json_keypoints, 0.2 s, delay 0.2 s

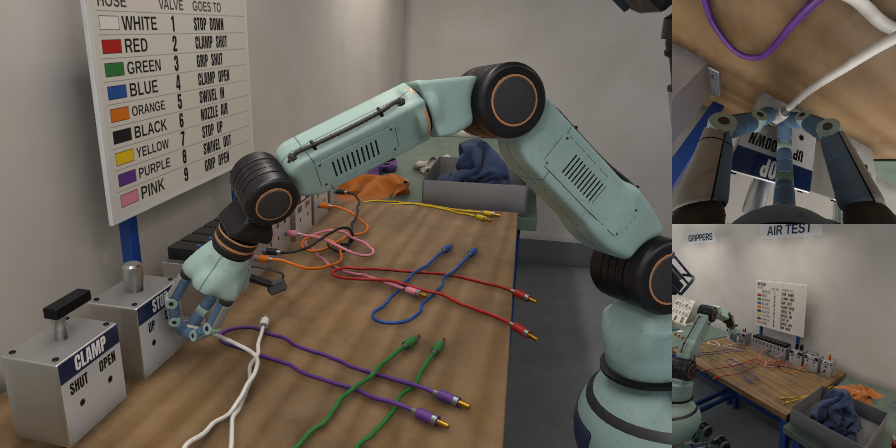R 620 297 50, 51 2 -86, -3 100 1, 5, tips 0 -19 145, 5 5 145, -5 4 145. Base. Camera 179 999 461, 28 -91 -30, -96 -29 -1
{"arm": {"points": [558.3, 294.5, 153.4, 619.9, 284.5, 50.1, 619.3, 309.8, 50.4], "thumb": [0.0, -18.6, 144.9], "index": [4.9, 4.8, 144.7], "middle": [-5.1, 3.9, 144.8]}, "base": [0.0, 0.0, 0.000]}

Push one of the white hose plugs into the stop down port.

{"arm": {"points": [563.2, 294.9, 153.3, 625.3, 274.0, 50.0, 624.1, 321.3, 50.5], "thumb": [0.0, 8.0, 128.9], "index": [-25.4, -14.8, 114.7], "middle": [25.8, -14.6, 114.7]}, "base": [0.0, 0.2, 0.000]}
